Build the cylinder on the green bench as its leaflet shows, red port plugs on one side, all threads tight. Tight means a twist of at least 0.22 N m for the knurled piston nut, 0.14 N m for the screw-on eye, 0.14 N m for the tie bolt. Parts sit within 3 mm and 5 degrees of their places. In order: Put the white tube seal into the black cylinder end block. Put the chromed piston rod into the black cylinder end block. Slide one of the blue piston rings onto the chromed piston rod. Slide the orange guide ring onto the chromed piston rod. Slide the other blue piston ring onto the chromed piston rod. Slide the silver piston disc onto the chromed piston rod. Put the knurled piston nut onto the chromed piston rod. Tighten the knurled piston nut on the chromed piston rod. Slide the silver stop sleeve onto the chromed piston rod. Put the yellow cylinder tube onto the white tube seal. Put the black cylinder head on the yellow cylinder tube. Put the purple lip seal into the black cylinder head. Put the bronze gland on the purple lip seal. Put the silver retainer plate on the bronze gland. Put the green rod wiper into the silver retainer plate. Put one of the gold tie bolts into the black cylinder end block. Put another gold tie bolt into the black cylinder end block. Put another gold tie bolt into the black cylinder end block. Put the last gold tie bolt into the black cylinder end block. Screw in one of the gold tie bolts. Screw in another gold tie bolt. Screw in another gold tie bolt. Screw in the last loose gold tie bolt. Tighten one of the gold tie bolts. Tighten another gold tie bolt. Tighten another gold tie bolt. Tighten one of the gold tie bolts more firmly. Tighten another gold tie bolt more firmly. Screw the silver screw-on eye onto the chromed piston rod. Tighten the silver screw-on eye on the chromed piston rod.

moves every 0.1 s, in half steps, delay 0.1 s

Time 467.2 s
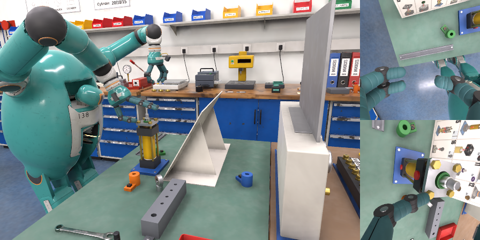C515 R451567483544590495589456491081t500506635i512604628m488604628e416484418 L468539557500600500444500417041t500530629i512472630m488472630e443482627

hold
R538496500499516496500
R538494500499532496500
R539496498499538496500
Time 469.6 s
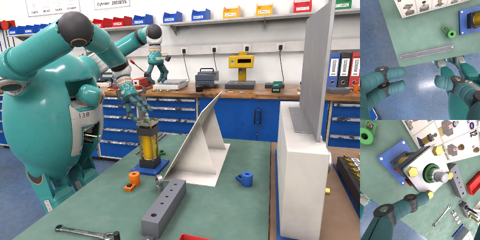C515 R453566485527590465555456429082t500505637i512604628m488604628e426485437 L468540558500600500444500417041t500530629i512472630m488472630e443482627

hold
Rt500521483
R524500472t500521483
R518502479
R511502485
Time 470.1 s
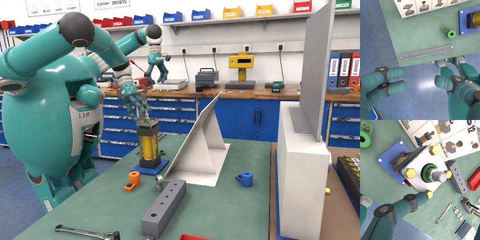C515 R453566485526589464552455427083t500504637i512604628m488604628e426485438 L468539558500600500444500417041t500530629i512472630m488472630e443482627

R503500491t500520484
R498496495t500517485
R496488501498498499500t500513488
R492486506500490500500t500503494
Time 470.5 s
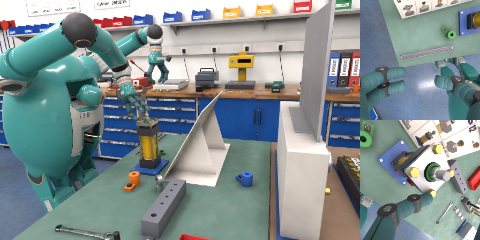C515 R452566486527589463551454427073t500514631i512604628m488604628e427485439 L469540557500600500444500417041t500530629i512472630m488472630e443482627

R485490512500472500500t500489509e491484495
R483492511500452500500t500486512e487484481
R487494508500440500500t500488511e484490467
R490498505500432500500t500492506e481496456
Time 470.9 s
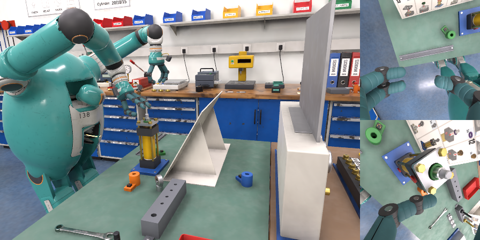C515 R450564488534589469565454440074t500513631i512604628m488604628e425482437 L469540557500600500444500417041t500530629i512472630m488472630e443482627

R496498505500430500500
R500500506500430500500
R507500504500430500500
R512502502500430500500e467510436
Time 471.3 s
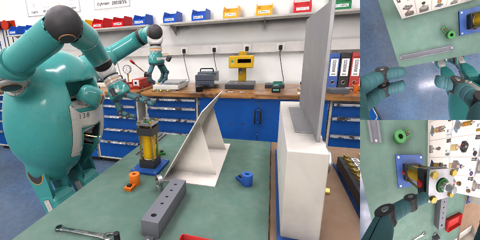C515 R449563490545589490587454481082t500505637i512604628m488604628e420483427 L469540557500600500444500417041t500530629i512472630m488472630e443482627

R515502499502432501500e464510439
R518502498502438501500
R516508497500456500500
R513512498500474500500
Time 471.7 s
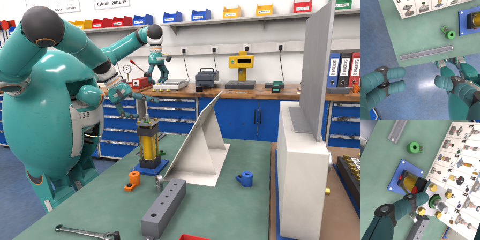C515 R452564491544589514585454526082t500505637i512604628m488604628e413485414 L469540557500600500444500417041t500530629i512472630m488472630e443482627

R508510501500488500500t500501500
hold
hold
R500500500500500500500
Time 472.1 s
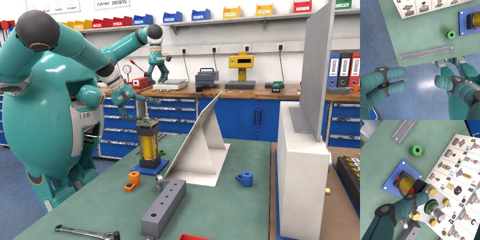C515 R454565491542589519581454536081t500506637i512604628m488604628e412487411 L469540557500600500444500417041t500530629i512472630m488472630e443482627

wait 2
R500500500500498500500
R500500500500496500500
R502502501500494500500
R506502502500494500500
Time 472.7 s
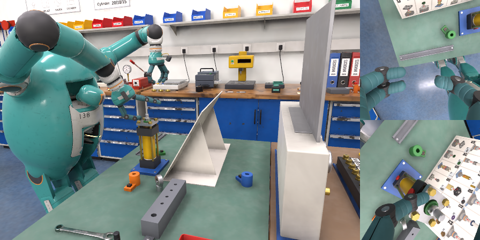C515 R454566491541589520580454538081t500506637i512604628m488604628e412487411 L469540557500600500444500417041t500530629i512472630m488472630e443482627

R508502503500496500500
R509502505
R511502506
R513500506t500500498
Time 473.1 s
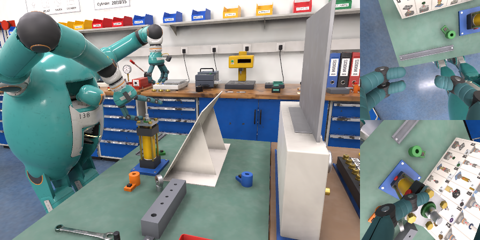C515 R455566491541589521579454540082t500505637i512604628m488604628e412488411 L469540557500600500444500417041t500530629i512472630m488472630e443482627

R515500507t500502495
R518502510t500503495
R519504513t500506493
R519502513t500510492
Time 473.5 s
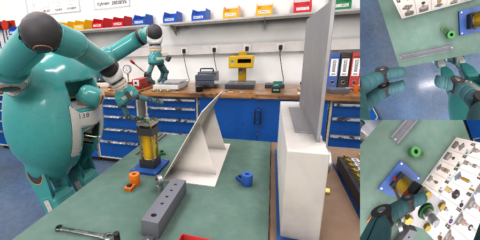C515 R456566492540589521580455540084t500502635i512604628m488604628e413488413 L468540557500600500444500417041t500530629i512472630m488472630e443482627

R519502513t500514491
Rt500517491
Rt500516493
Rt500515495
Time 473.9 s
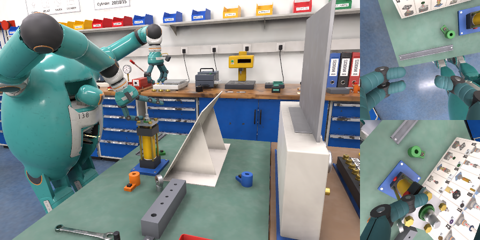C515 R456567492540589521580455540083t500504634i512604628m488604628e414489413 L468539556500600500444500417041t500530629i512472630m488472630e443482627

Rt500515495
R525498515t500516493
R528498518501502498500t500517490
R529500520501514498500t500518487
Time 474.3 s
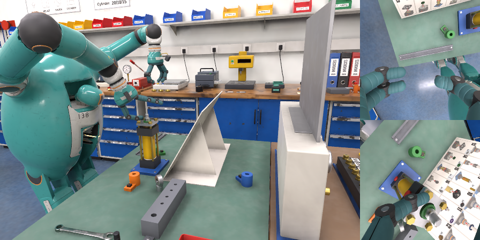C515 R456566492540589520580455540081t500506637i512604628m488604628e414488413 L468539556500600500444500417041t500530629i512472630m488472630e443482627

R529500520501528496500t500517486
R532498519501534496500t500515488e523494537
R534496518501536496500t500513489e524492540
R535496514501536496500t500512489e523494539
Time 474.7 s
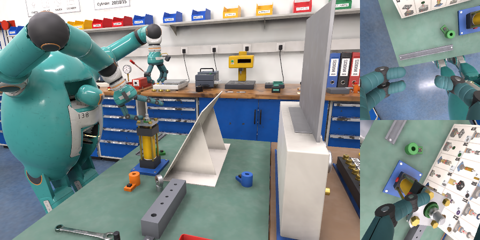C515 R455566493543589511587455522081t500506636i512604628m488604628e417487417 L468539557500600500444500417041t500530629i512472630m488472630e443482627

R534498512501536496500t500513489
R533498509501536496500t500514488
R533500507501538496500t500517486
R535498503499538496500t500519485
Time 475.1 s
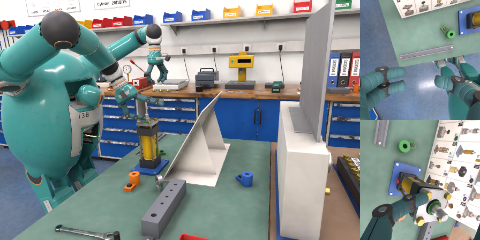C515 R456566494545589499589455498083t500504635i512604628m488604628e421486425 L468539557500600500444500417041t500530629i512472630m488472630e443482627

R534496501499534496500t500520484
R534496499501522496500
hold
R534496495499502496500t500520484
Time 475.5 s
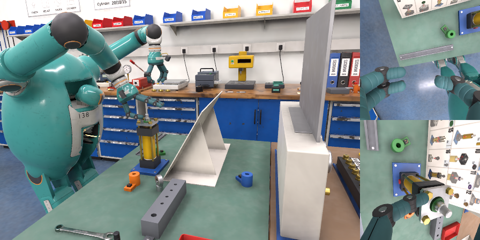C515 R456566495544590490587455480082t500505635i512604628m488604628e424486431 L468539557500600500444500417041t500530629i512472630m488472630e443482627

hold
R534496495499504496500
R535496495499518496500
R537496496499532496500t500520484
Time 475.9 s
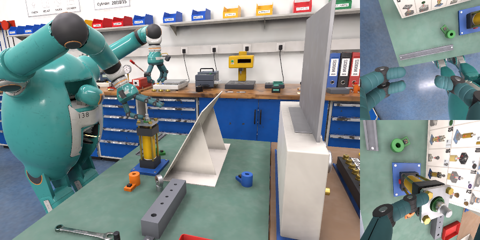C515 R456566495543589489587455478082t500505635i512604628m488604628e424486431 L468539557500600500444500417041t500530629i512472630m488472630e443482627

R538496494499538496500e509496529
R537498491499536496500e508496526
R535498489499522496500
hold
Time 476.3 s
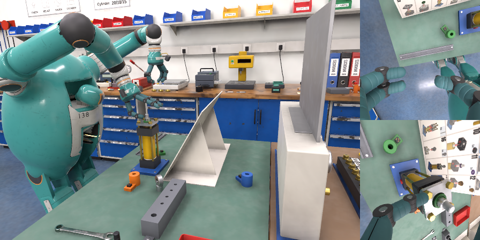C515 R456566496539589479579455458082t500505636i512604628m488604628e426486438 L468539557500600500444500417041t500530629i512472630m488472630e443482627

R534498486499504496500t500521483
hold
hold
R534498486499516496500
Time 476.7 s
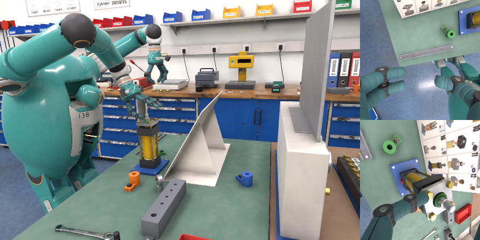C515 R456566496539590478578455457082t500505636i512604628m488604628e427486439 L468539557500600500444500417041t500530629i512472630m488472630e443482627

R535498484499532496500
R535498484497538497500
R534498482497538497500
R532498479499524496500
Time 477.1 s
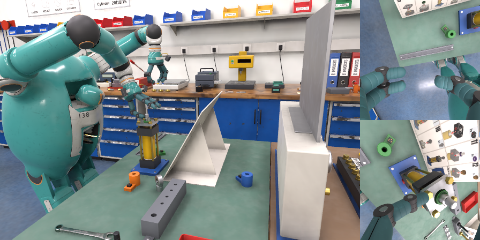C515 R457566496533590470568456442082t500505636i512604628m488604628e428487443 L468539558500600500444500417041t500530629i512472630m488472630e443482627

Rt500521483
R529498476
hold
R529498476497506497500t500521483
R529500476497518497500
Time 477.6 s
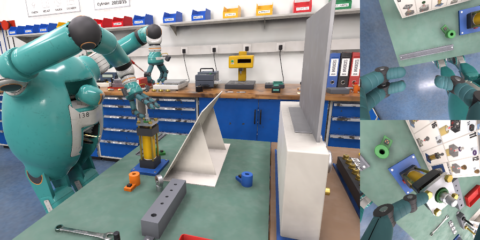C515 R457566497531590469564456437082t500504636i512604628m488604628e429487445 L468539558500600500444500417041t500530629i512472630m488472630e443482627

R530500474498532495500t500521483
R528500474498538495500
R527500471497536497500
R525500470497524497500t500521483
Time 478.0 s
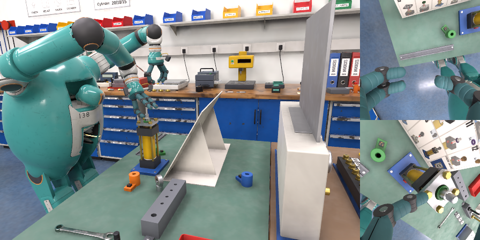C515 R458566497526590464551456426083t500504637i512604628m488604628e430488448 L468539558500600500444500417041t500530629i512472630m488472630e443482627

hold
hold
R522502467496518499500t500521483e498496499
R524502468496534499500e502500507
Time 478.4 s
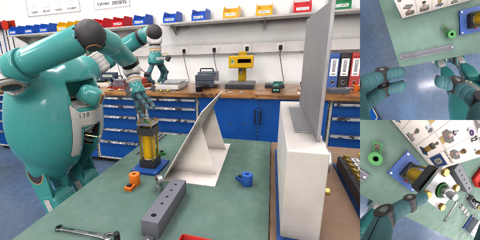C515 R458566497522590462544456422083t500504637i512604628m488604628e430489450 L468540558500600500444500417041t500530629i512472630m488472630e443482627

R522502467494540498500
R519502464495538496500
R517502463495524496500
Rt500521483
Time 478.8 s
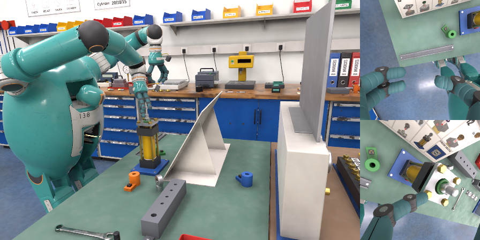C515 R459566497513590458526456414083t500504637i512604628m488604628e431489453 L468540558500600500444500417041t500530629i512472630m488472630e443482627

hold
hold
R510502472
R505500480
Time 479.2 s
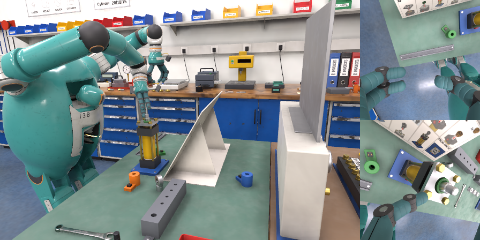C515 R459566497511590457521455413083t500504637i512604628m488604628e431490454 L468540558500600499444500417041t500530629i512472630m488472630e443482627

R499500489
R495498496t500520484
R496492501498498499500t500517486
R496488505500492500500t500506493
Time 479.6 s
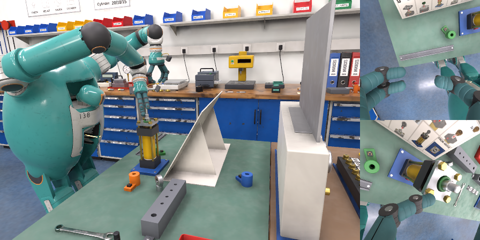C515 R458566498511589455520454414068t500519627i512604628m488604628e432490456 L469540557500600500444500417041t500530629i512472630m488472630e443482627

R491492508500472500500t500489509
R487498502500452500500t500484513
R485500495500440500500t500486511
R485500489500432500500t500491507
